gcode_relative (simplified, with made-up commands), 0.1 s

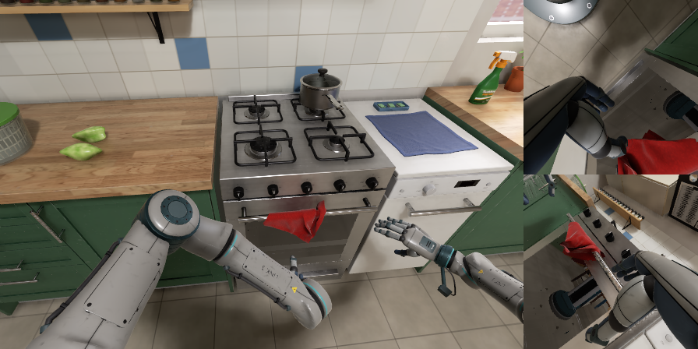R 628 -336 730, 53 45 -72, 28 71 64, 93, tips 15 -10 122, 21 103 119, 4 105 123, -12 105 119, -28 102 98. L 495 -31 715, 95 11 -28, 28 8 96, 55, tips 14 -13 122, 21 -82 123, 4 -83 123, -13 -83 119, -27 -84 106. Camera 133 12 1411, 74 10 -66, 14 -99 0

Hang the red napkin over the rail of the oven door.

T2 G91 G1 X-2.4 Y1.7 Z0.7 A-0.2 B0.1 C-0.1 S55.0
